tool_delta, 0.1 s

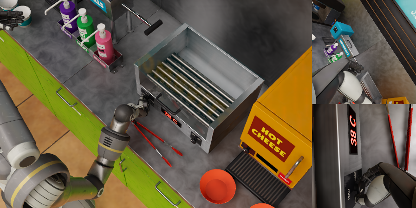R -69 1503 886, 18 27 95, 31 90 -31, 27, tips 13 19 104, 18 58 106, 3 57 105, -10 52 102, -23 53 92. L -432 918 817, 99 9 -6, -2 -41 -91, 81, tips 13 10 103, 18 -89 104, 3 -89 105, -11 -90 102, -24 -88 86. Camera 2446, -1 87 50, 100 1 0

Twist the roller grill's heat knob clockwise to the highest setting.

R500501500500500500501t500499500i500501500m500501500r500501500l500501500
